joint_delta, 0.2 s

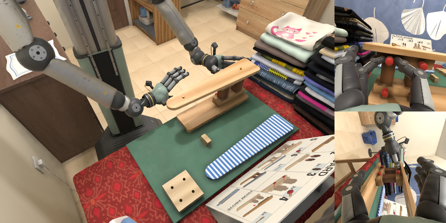R joints 29 -4 -110 41 14 47 40, 275 271 121, -18 98 -5, -1 5 100, 119, tips 0 -69 145, 23 67 147, 0 67 147, -23 67 147. L joints -25 10 25 56 -11 70 104, 323 494 148, 95 18 25, 17 -98 7, 17, tips 0 17 144, 23 -78 145, 0 -18 146, -23 -78 145. Torso joints 941. Camera 868 -22 730, -61 22 -76, 41 91 -6

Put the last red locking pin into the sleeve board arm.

R500500500500500500500501t500500499i500500500m500500500r500500500 L500500500500500500500518t500512501i500485491m500492500r500487493
